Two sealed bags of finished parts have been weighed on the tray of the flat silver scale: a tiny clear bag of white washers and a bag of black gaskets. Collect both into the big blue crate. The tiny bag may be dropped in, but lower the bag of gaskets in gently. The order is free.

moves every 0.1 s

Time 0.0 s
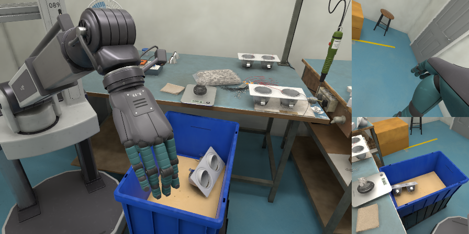C533 R492574331500600500554500416093t515490622i521603619m504605623r487605619l472601598e457535367

R499500499
R501501505500499500500
R503502515500498500500
R505503526500497500500t500501500i500499500m500499500r500499500
R506504536500496500500t501500500i500499500r500499500
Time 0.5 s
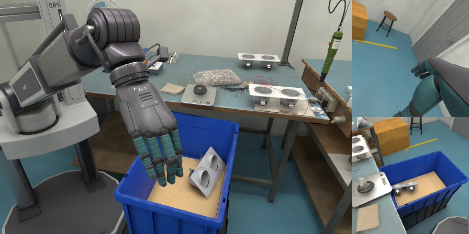C533 R494575340500600500556500417093t515491622i521603619m504605623r487605620l472601598e458536373

R508505543501495500500t500502500r500499500l500499501
R510506548501494500500t500509501i500497501m500498500r500499500
R510507551500494500500t500501500i500501500m500499500r500499500
R510506552500494500500t500507501i500497501m500497500r500498500l500499501
R510506551501494500500t500498499i500501500m500499500
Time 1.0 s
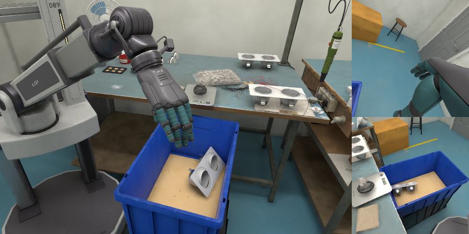C533 R500579367500600499565500424090t515497623i521601620m504602623r488602620l472600599e459540395

R510506551501494500500t500501500l500499501
R510506551501494500500t500506501i500498501m500498501r500499500
R511506551501494500500t500499500i500499501m500499500
R511506551501494500500t500500499r500499500l500499500
R510506551501493500500t500504500i500498501m500498500r500499500l500499501
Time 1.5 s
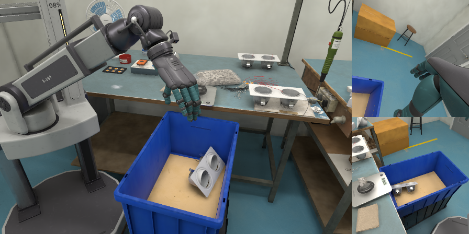C533 R506582396499600499573500432088t515497622i521600620m504601623r488601620l472598600e462543417

R510506551501493499500t500498500i500499500m500501500r500499500
R511507551501494499500t500498500m500501500r500501500l500502499
R511507551501494500500t500499499i500499500m500500499r500499500l500501499
R510506551502494500500t500507500i500497501m500498500r500498500l500498501
R510506551502494500500t500499500i500499500m500499500r500499500l500499500
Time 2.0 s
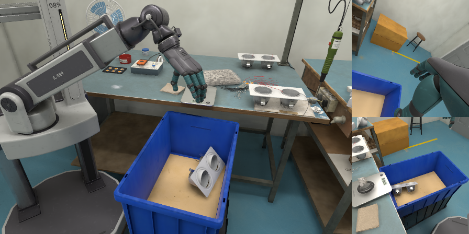C533 R512586425500600500580500441083t515501622i521597621m504600623r488599620l471598600e465547438

R511506551501494500500t500501500i500502499m500498500r500498500l500499501
R511506551501494500500t500497499i500499500m500497500l501498501
R511506551501494500500i500499500m500499500r500501500l501500500
R510506550501493500500t500499500i500501500r500499500l500502499
R510506550501493500500t500506501i500499500m500499500r500498500l499500500
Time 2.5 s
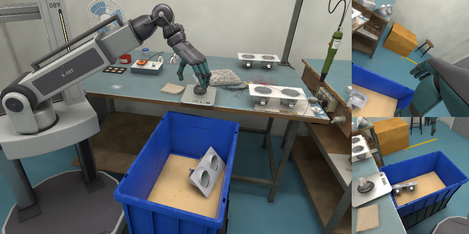C533 R518589454500600500587500451085t515498622i521598621m504598623r488598620l472598600e469549460

R511506551501494500500t500501500i500498501m500497500l500497501
R511506551501494500500t500499500i500501500m500499500r500501500l500499500
R510505551501494500500t500499500i500501500m500498500r500499500
R510505551501494499500i500498501m500498500r500498500l500501500
R511506551501494499500t500503500i500499500m500499500l500498502
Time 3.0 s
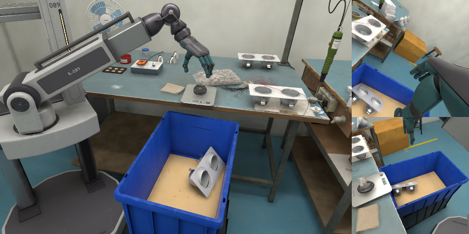C533 R524593483500600500592500460080t515500622i521596621m504595623r488595620l472597601e474552481

R511506550501494500500t500511500i500495501m500497500
R511505551501494500500t500501500i500498501m500499500l500503499
R510505551501493500500t500504500i500497501m500498500l500502499
R510506551501493500500t500495500i500501500m500501500l500498501
R511506551501494500500
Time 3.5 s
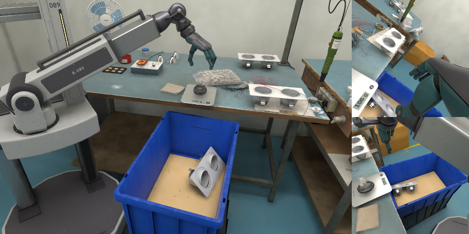C533 R530596511500600500596500471075t515504622i521594622m504594623r488595620l472595602e480554503

R511508551501494500500i500501500m500501500
R510509550501494499500
R510513549501494499500
R510517548501494500500
R509522544501494500500
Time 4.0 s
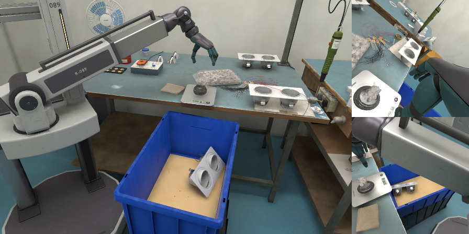C533 R536604539499600500598501482078t515501622i521594622m504594623r488595620l472594602e487559525

R508528540500494499500
R507530530500494499500
R504529518501495500500
R502525508501497500500
R501518502
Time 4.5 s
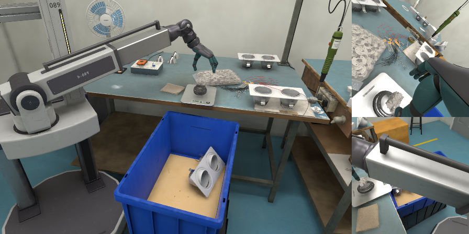C533 R539619552500600499600500490078t515501622i521594622m504594623r488595620l472594602e490572536

R500509500501499500500
R499503499
hold
R500499498
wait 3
R500498498
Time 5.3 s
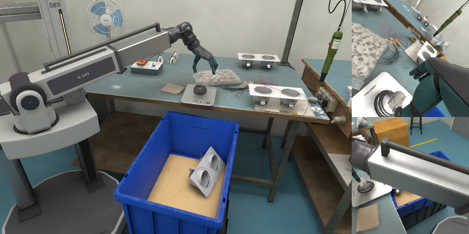C533 R539621552500600500600500491078t515501622i521594622m504594623r488595620l472594602e490574535

hold
hold
R499500498r500501500
R497505497i500499500m500499500r500499500
R495512497t500501499i500498500m500498500r500499500l501499500
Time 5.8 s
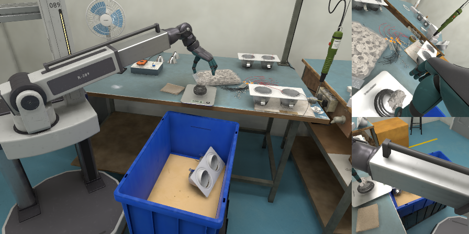C533 R538623551500600500600500491077t515501622i521593622m504594623r488595620l472594602e490575535

R493518497t500504500m500499500r500498500
R493522497t500502500i500498501m500498500r500498500l500499501
R495521497500500499500
R497518498r500498500l500499501
R499512498
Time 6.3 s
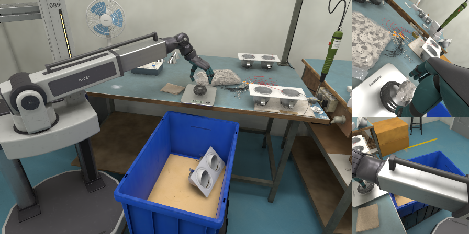C533 R536634550501600500600499491072t515504622i521591622m504592623r488592620l472592603e487585534

R500508498
hold
hold
hold
R499499499t500503500i500497501m500496500r500498500l500497501
Rt500506500i500493501m500493500r500494500l500494502
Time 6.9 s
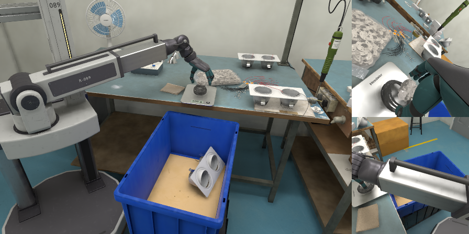C533 R536635550500600500600500491071t515504622i521590623m504591623r488591620l472591604e487587534

Rt500509500i500490500m500490500r500491500l500492503
R500499499t500510500i500489500m500490500r500489500l500492502
Rt500508500i500492500m500489500r500489500l500492502
Rt500506500i500492500m500489500r500489500l500491502
Rt500505500i500491500m500489500r500489500l501492501
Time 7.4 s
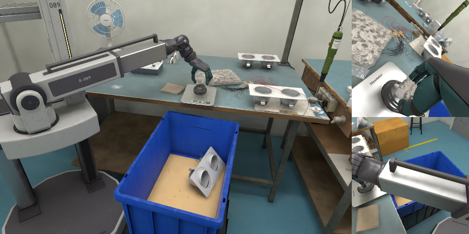C533 R536635550500600500600500491043t516517622i521574623m504575623r488575620l472578607e487587534

Rt499506500i500494500m500489500r500489500l501491501
Rt499507500i500495500m500494500r500494500
Rt500508500i500495500m500495500r500496500l500496500
Rl500499500
Rt500506500i500498500
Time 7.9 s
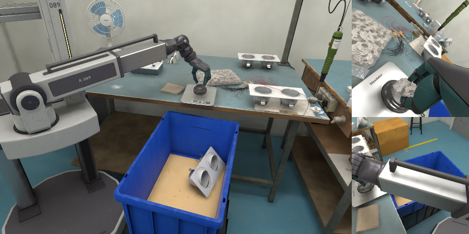C533 R536635550500600500600500491023t515526622i521565623m504564623r488565620l473569608e487587534

Rt500502499i500498499r500498500l500498500
Rt501510497i499493499m500496499r500495500l500494500
Rt502516494i499488497m500495498r500492500l500491500
Rt501516495l500492500
R500496499t501509497
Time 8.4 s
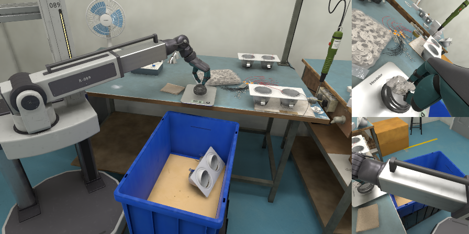C533 R536635550500600500600500491003t516539619i521559622m504556621r488557620l472561608e487587534

R500491499t501502500i500496499m500501501l500497500
R500485499t501498501i500498500
R500479498t500497502m500502502r500499500l500498500
R499478498t500497501r500498500l500498500
R499480499t500499501m500500501r500497500l500497500
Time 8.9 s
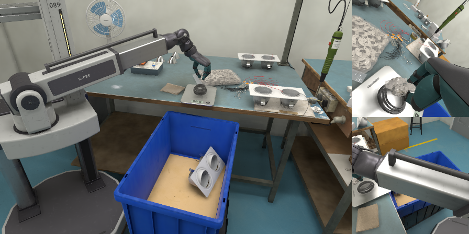C533 R536627550501600500600499491007t515536621i521559622m504557622r488555620l472557607e487580534

R500487499m500499500r500497500
Rl500498500
Rt501500500
Rm500500501
hold
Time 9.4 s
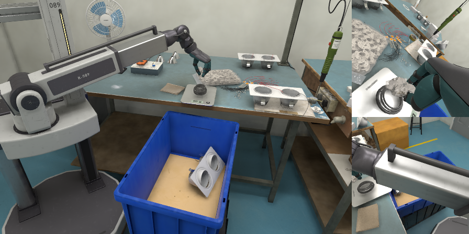C533 R536624550500600500600500491007t515535621i521558622m504556622r488552620l472554607e487577534

Rt500499501
Rr500499500l500499500
hold
Rt500501500r500499500
Ri500498500m500499500
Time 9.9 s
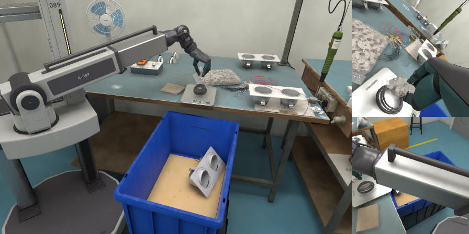C533 R536624550501600500600499491008t515534622i521558622m504556623r488551620l472553607e487577534

Rr500499500
Rl500499500
Ri500498499
R499499496
R498499487
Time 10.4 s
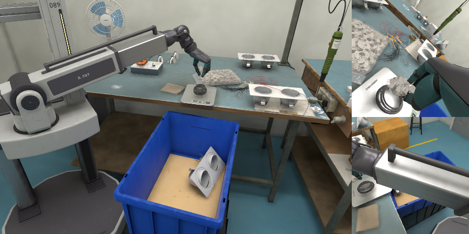C533 R536624550501600500600499491006t515535622i521558622m504554622r488550620l472552607e487577533

R496499477t500501500
R494500467i500498500
R493501459
R492501453
R491500449
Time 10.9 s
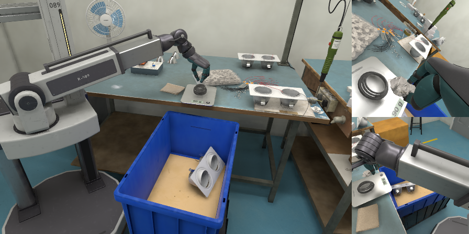C533 R532624532501600500600499491005t515535622i521557622m504554622r488550620l472552607e482578517

R491500448r500499500
R491501448t500501500l501499500
R491502448499500501500
R491502448
R492504449i500498499
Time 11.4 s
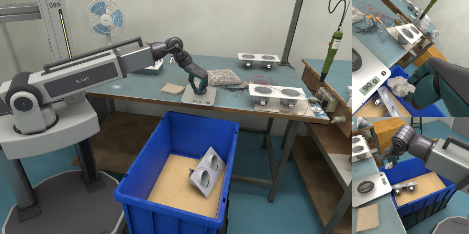C533 R527625504500600500600500491005t515535622i521556621m504554623r488549620l473551606e476579493

R491506449
R491510449
R492514450i500502501m500495498
R492518452
R492521453
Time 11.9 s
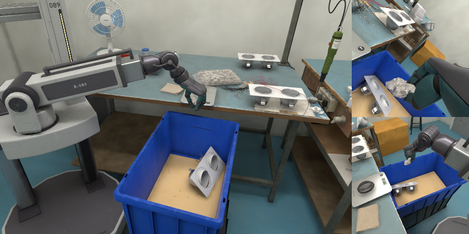C533 R522632477500600500600500491005t514535622i521553621m503557624r488549620l473551606e470585470

R492526456t501502500r499499500
R493531459i500501500m501495498l500499500
R494535463m501496499
R495539468r500499500
R495543472
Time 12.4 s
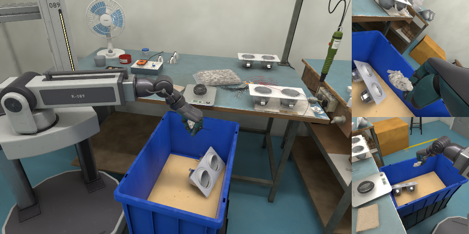C533 R519650456500600500600500491002t515537622i521551620m504557624r487548620l473550606e465600454

R496545476
R497546482
R497548485
R497549489
R498547492500500500500
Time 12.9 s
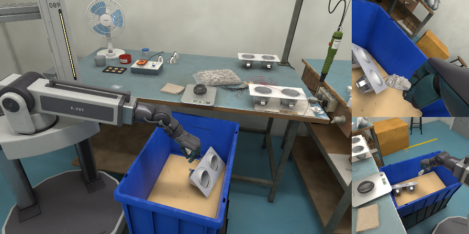C533 R517676447500600500600500491001t515537622i520550619m504557624r487548620l473550606e464621447

R499540495
R500532497
R500523499i500506502m500500499r500502500l500501500
R500514499t500498500i500510503m500506499r500512500l500511502
R500506499t500494500i500514503m500511499r500515500l500514502
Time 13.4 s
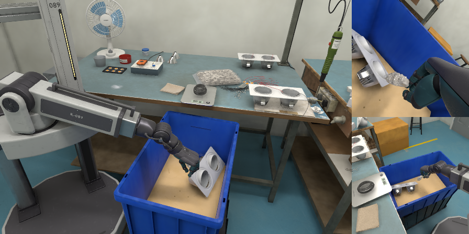C533 R517692446500600500600500491005t515537622i521556621m504558624r487551620l472553607e465634446

Rt500491500i501517502m500513498r500515500l500516501
Rt500489500i501518501m500514498r501511500l500509500
Rt500489500i500518499m500512499r500511499l500513499
Rt500490500i500514498m500506501r500509499l500510499
Ri500502499r500508500l500508499
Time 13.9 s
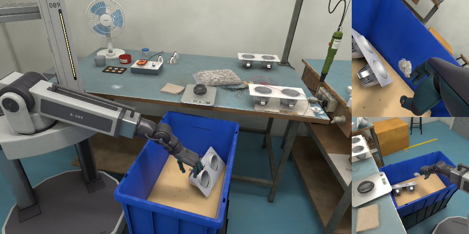C533 R517693446500600500600500491042t515522622i521583623m504577622r487572619l472575607e465634446

Ri500495500m500499501
Ri500493501r500502500
Ri500495500l501500500
Rl501499500
Ri500499500
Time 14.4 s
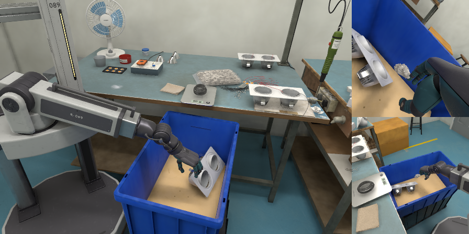C533 R517693446500600500600500491042t515519622i521576623m504576623r487576619l473578607e465634446

hold
Rl499501500
hold
R499500500
hold
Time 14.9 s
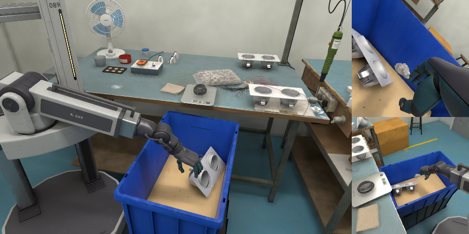C533 R517693446500600500600500491042t515519622i521576623m504576623r487576619l472578607e465634446

hold
R500500499
hold
hold
hold
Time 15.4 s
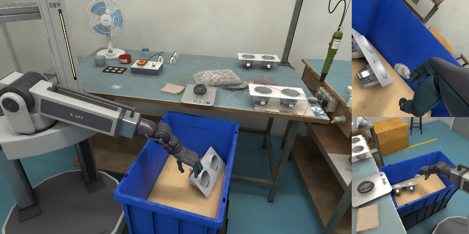C533 R517693446500600500600500491042t515519622i521576623m504576623r487576619l472578607e465634446

hold
hold
hold
hold
hold
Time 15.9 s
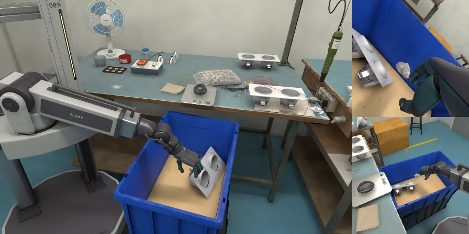C533 R517693446500600500600500491042t515519622i521576623m504576623r487576619l472578607e465634446

hold
hold
hold
hold
hold
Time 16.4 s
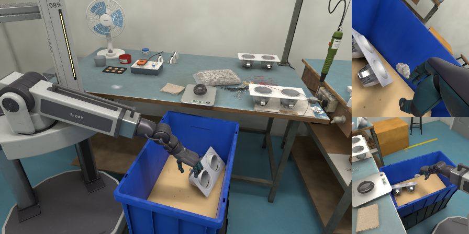C533 R517693446500600500600500491042t515519622i521576623m504576623r487576619l472578607e465634446

hold
hold
hold
hold
hold
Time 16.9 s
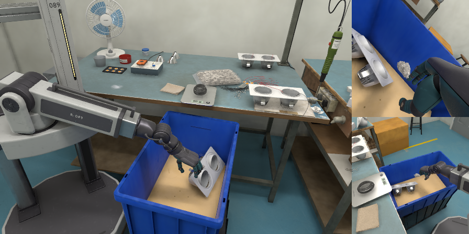C533 R517693446500600500600500491042t515519622i521576623m504576623r487576619l472578607e465634446

hold
hold
hold
hold
hold
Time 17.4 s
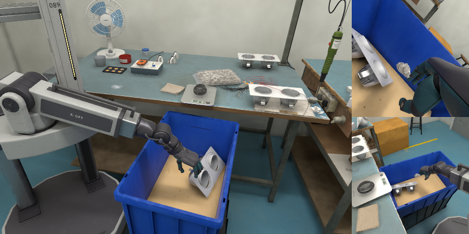C533 R517693446500600500600500491042t515519622i521576623m504576623r487576619l472578607e465634446

hold
hold
hold
hold
hold
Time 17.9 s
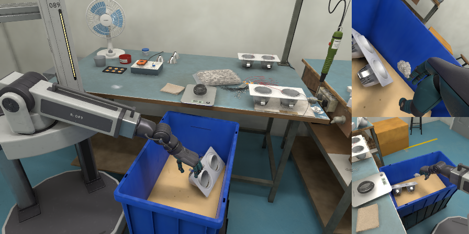C533 R517693446500600500600500491042t515519622i521576623m504576623r487576619l472578607e465634446

hold
hold
hold
hold
hold
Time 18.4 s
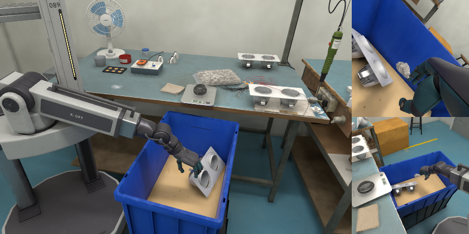C533 R517693446500600500600500491042t515519622i521576623m504576623r487576619l472578607e465634446

hold
hold
hold
hold
hold
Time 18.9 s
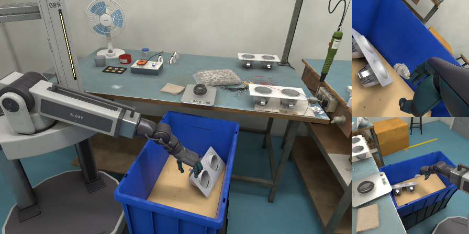C533 R517693446500600500600500491042t515519622i521576623m504576623r487576619l472578607e465634446

hold
hold
hold
hold
hold
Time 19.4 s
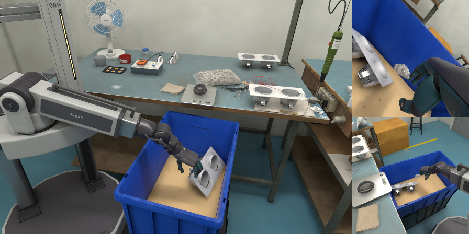C533 R517693446500600500600500491042t515519622i521576623m504576623r487576619l472578607e465634446

hold
hold
hold
hold
hold
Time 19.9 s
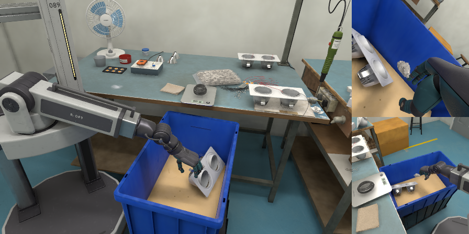C533 R517693446500600500600500491042t515519622i521576623m504576623r487576619l472578607e465634446

hold
hold
hold
hold
hold
